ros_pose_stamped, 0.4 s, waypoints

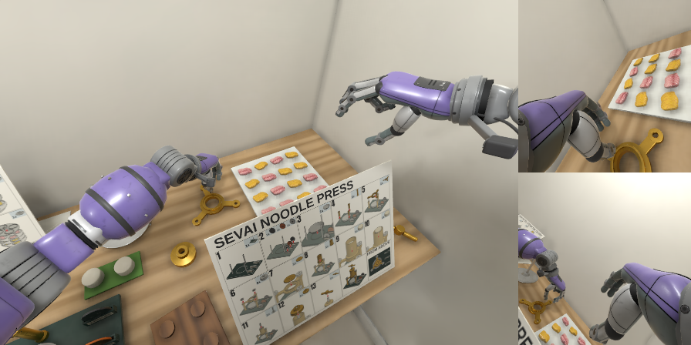R 449 -183 362, 32 38 -87, 56 66 50, 60, tips 15 10 124, 24 85 125, 7 85 125, -10 40 66. L 550 140 74, 7 -2 -100, -97 25 -7, 29, tips 15 -25 124, 23 -69 126, 6 -69 125, -10 -40 66. Base. Head 0 48. Camera 98 0 621, 67 0 -74, 0 -100 0
right_pose: {position: {x: 0.4491, y: -0.1831, z: 0.3622}, orientation: {x: 0.333, y: 0.907, z: 0.244, w: 0.088}}
right_gripper: {position: 0.0599}
right_thumb: {thumb_x: 0.0151, thumb_y: 0.0097, thumb_z: 0.1244}
right_index: {index_x: 0.0239, index_y: 0.0846, index_z: 0.1255}
right_middle: {middle_x: 0.0065, middle_y: 0.0846, middle_z: 0.1254}
right_ring: {ring_x: -0.0100, ring_y: 0.0400, ring_z: 0.0660}
left_pose: {position: {x: 0.5501, y: 0.1398, z: 0.0737}, orientation: {x: -0.611, y: 0.791, z: -0.028, w: 0.020}}
left_gripper: {position: 0.0293}
left_thumb: {thumb_x: 0.0149, thumb_y: -0.0247, thumb_z: 0.1243}
left_index: {index_x: 0.0233, index_y: -0.0693, index_z: 0.1256}
left_middle: {middle_x: 0.0062, middle_y: -0.0688, middle_z: 0.1251}
left_ring: {ring_x: -0.0100, ring_y: -0.0404, ring_z: 0.0655}
base: {forward: 0.0000, left: 0.0000, turn_left: 0.000}
head: {pan: -0.001, tilt: 0.838}

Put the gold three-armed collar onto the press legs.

right_pose: {position: {x: 0.4491, y: -0.1830, z: 0.3622}, orientation: {x: 0.333, y: 0.907, z: 0.244, w: 0.088}}
right_gripper: {position: 0.0595}
right_index: {index_x: 0.0239, index_y: 0.0848, index_z: 0.1255}
right_ring: {ring_x: -0.0100, ring_y: 0.0403, ring_z: 0.0657}
left_pose: {position: {x: 0.5500, y: 0.1399, z: 0.0736}, orientation: {x: -0.611, y: 0.791, z: -0.028, w: 0.020}}
left_gripper: {position: 0.0690}
left_thumb: {thumb_x: 0.0153, thumb_y: 0.0116, thumb_z: 0.1230}
left_index: {index_x: 0.0161, index_y: -0.1044, index_z: 0.1239}
left_middle: {middle_x: 0.0059, middle_y: -0.0433, middle_z: 0.0778}
left_ring: {ring_x: -0.0101, ring_y: -0.0409, ring_z: 0.0648}
head: {pan: -0.001, tilt: 0.837}
